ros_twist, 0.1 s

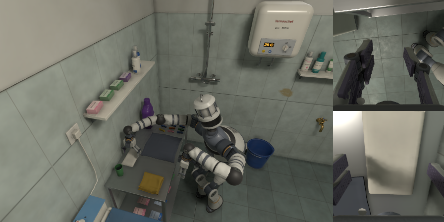R 607 -309 754, 5 6 -100, 70 -71 -1, 114. L 393 97 852, 10 -11 -99, -77 -64 -1, 48. Camera 829 726 1895, -38 -72 -59, -87 49 -3

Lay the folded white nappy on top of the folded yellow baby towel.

right_twist: {linear: {x: 0.011, y: -0.017, z: -0.087}, angular: {x: -0.13, y: 0.05, z: 0.00}}
right_gripper: {position: 0.114}
left_twist: {linear: {x: 0.000, y: 0.000, z: 0.000}, angular: {x: 0.00, y: 0.00, z: 0.00}}
left_gripper: {position: 0.048}
